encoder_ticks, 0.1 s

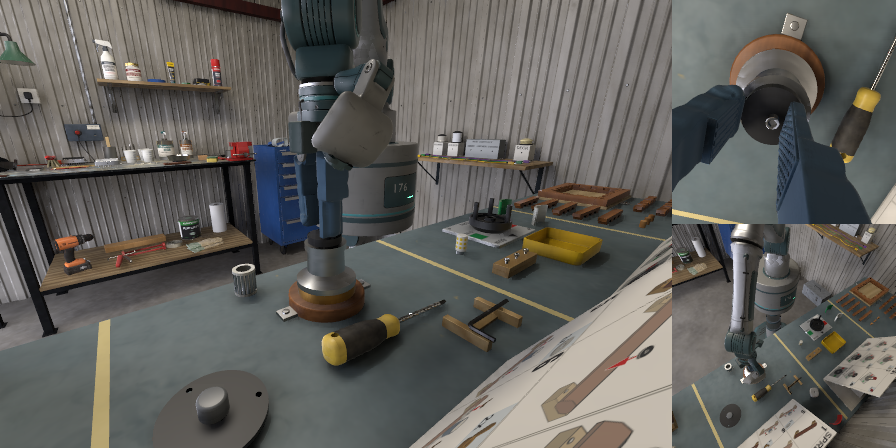R joints 52 47 91 0 42 43, 407 -477 977, 0 0 -100, 100 -8 0, 30. Torso joints 305. Base. Camera 709 -718 1103, -73 61 -30, 65 76 -1
2637,2581,3084,2049,2524,2532,30,305,0,0,2048

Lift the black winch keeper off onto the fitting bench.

2637,2580,3085,2065,2514,2520,30,305,0,0,2048
